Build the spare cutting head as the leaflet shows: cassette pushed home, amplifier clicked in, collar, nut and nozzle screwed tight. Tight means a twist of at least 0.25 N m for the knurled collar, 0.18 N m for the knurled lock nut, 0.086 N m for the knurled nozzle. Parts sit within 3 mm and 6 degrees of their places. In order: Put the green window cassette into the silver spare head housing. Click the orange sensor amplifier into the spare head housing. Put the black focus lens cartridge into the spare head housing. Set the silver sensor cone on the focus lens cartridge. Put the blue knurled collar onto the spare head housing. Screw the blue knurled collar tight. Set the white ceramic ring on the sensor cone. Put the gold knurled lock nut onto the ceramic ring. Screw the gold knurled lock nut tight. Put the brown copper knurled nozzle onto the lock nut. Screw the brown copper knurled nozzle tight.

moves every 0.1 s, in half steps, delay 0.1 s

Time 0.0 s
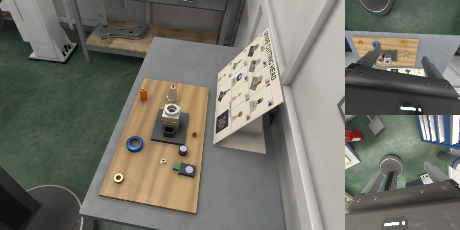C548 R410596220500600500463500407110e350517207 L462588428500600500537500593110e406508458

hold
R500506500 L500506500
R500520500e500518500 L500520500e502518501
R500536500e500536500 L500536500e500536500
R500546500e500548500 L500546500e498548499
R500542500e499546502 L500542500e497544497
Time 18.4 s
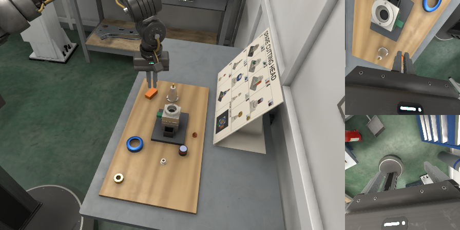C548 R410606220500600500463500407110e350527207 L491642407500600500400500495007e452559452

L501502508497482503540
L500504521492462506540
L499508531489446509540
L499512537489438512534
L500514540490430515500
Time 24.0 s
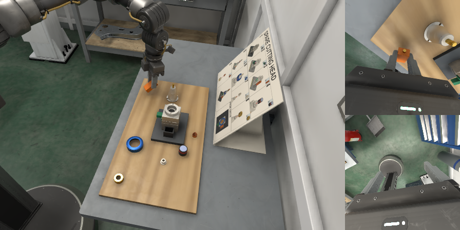C548 R410606220500600500463500407110e350527207 L489667438499600499535500406027e442578469

L503494503509534465500
L503494503508536464500
L503496500506536463500
L504494498503536463500
L504494498501536463500
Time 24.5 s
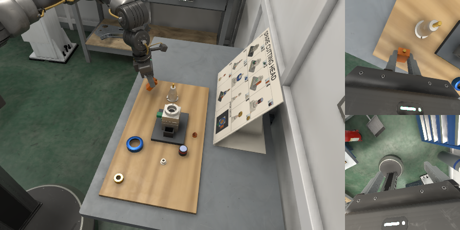C548 R410606220500600500463500407110e350527207 L490665438530595501505500400027e429584479

L503496497499536462500
L503500497496536462500
L501502496493536462500
L500504494489536464500e401538533
L498506493486536464500
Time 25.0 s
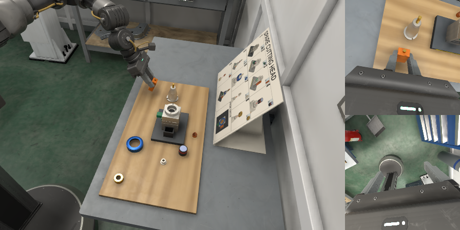C548 R410606220500600500463500407110e350527207 L491665437557581484474500403027e407594489

L498508493486536464500e419522519
L498508493484536464500e441506512
L497508495484534467500e468492506
L498506499489524477500e486490504
hold
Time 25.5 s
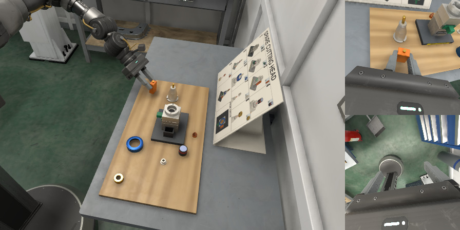C548 R410606220500600500463500407110e350527207 L490667435568560459448500414027e395595492

hold
hold
hold
L498504499
L500510500e508494499
L500510500e511488499
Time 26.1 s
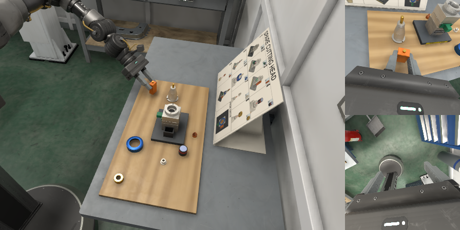C548 R410606220500600500463500407110e350527207 L490668435569559457447500415027e395595492

L500508500500500500529e515488498
hold
hold
hold
hold
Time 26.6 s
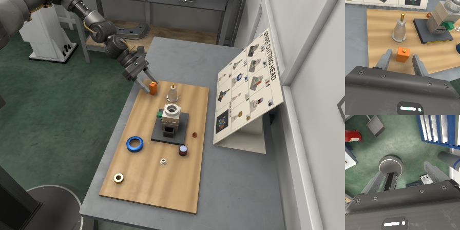C548 R410606220500600500463500407110e350527207 L490669435568559457447500415056e397593492

hold
L500500500502500501500
L501498498506500511500
L500496497513500522500
L501496498517500529500
L501498498520500531500
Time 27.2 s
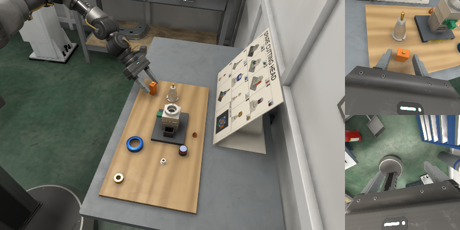C548 R410606220500600500463500407110e350527207 L490669435561570462447500415056e400592491

L503498500522500535500
L502496501524500537500
L502498501524500537500
L500498500524500537500
L500500500524500537500
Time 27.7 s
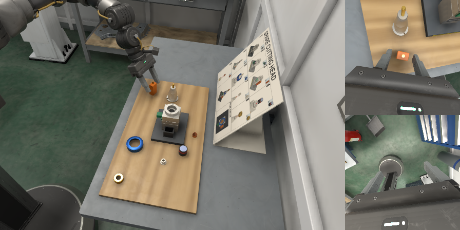C548 R410606220500600500463500407110e350527207 L491668435537590477447500415056e417589486

L500500500524500537500
L500502500524500537500
L500502500522500535500
L497502500521500534500e578480441
L497502500517498529500
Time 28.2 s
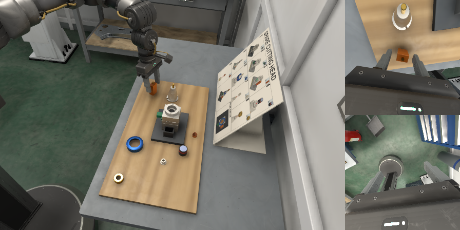C548 R410606220500600500463500407110e350527207 L490668435508600495447499415056e438585473

L500498500512498516500
L500500500505500507500
hold
hold
hold
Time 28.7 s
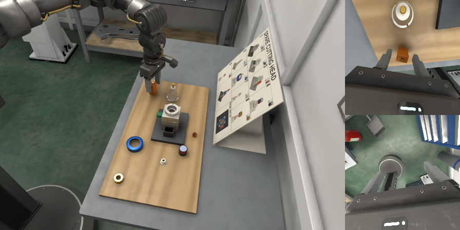C548 R410606220500600500463500407110e350527207 L490668435500600499447500415056e443584469

L500500500502500501496e503488497
L499500502502498501460e503486497
L499498502501498498460
L497500500501500498460
L499500502500500500468
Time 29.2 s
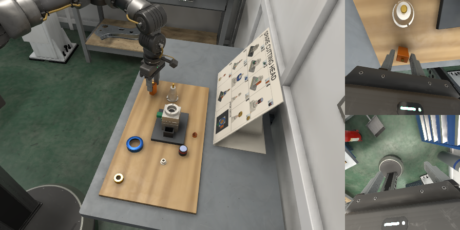C548 R410606220500600500463500407110e350527207 L490668436500600500448500415028e443582468

hold
hold
hold
hold
L500482497500502500500
L501460493500504500500e501472496
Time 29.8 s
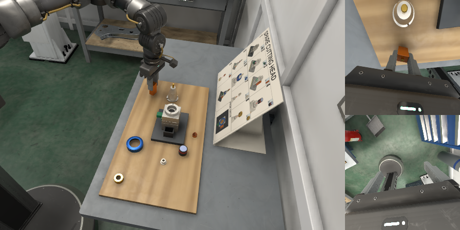C548 R410606220500600500463500407110e350527207 L490668436500600500448500415027e443582468

L506434476500514500500e506454490
L513418455500526500500e517438475
L519416436500538500500e528426456
L522422424500546500500e533426444
L524434415502552501500e538438435
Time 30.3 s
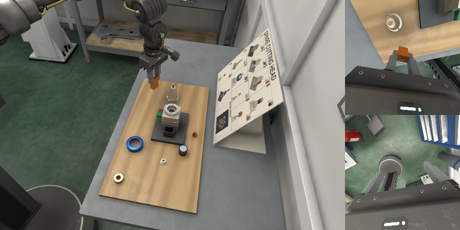C548 R410606220500600500463500407110e350527207 L493651426500600500432500427027e447567461

L526444411500554500500e541450429
L528452405500556500500e541462427
L528458402500560500500
L529466398500562500500
L530474396500562500500
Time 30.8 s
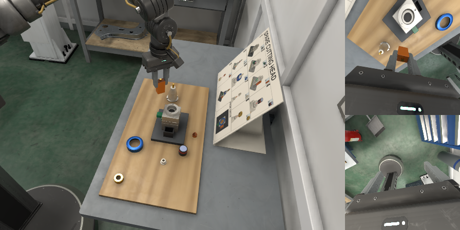C548 R410606220500600500463500407110e350527207 L499638403500600501405500468027e458556441

L528492399500560500500
L527506403500558500500
L522526426498546499500
L514544451497530500500
L506566478497514500500
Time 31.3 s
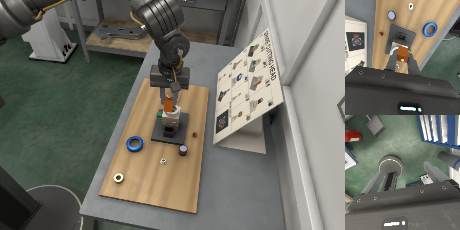C548 R410607220500600500463500407110e350527207 L506639380500600501401500515027e465556422

L502578494
L502570501
L500552500
L498526499501500498500
hold
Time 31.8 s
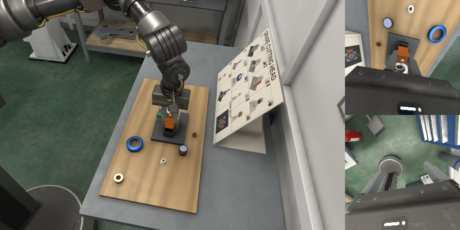C548 R410606220500600500463500407110e350527207 L507655378500600500402500519027e468565421

hold
hold
hold
hold
L502506501
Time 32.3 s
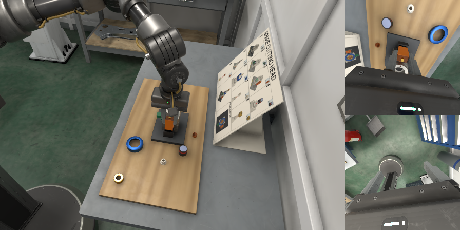C548 R410606220500600500463500407110e350527207 L506655378500600500402500519027e468565421

L499512502
L499516502
L499516502
L500520500
L500524500
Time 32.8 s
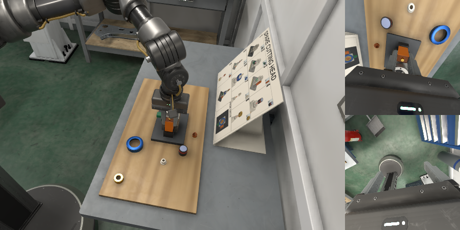C548 R410606220500600500463500407110e350527207 L506659378500600500402500519027e468567421

L500526500
L500524500
L500522500
L500518500
L500516500
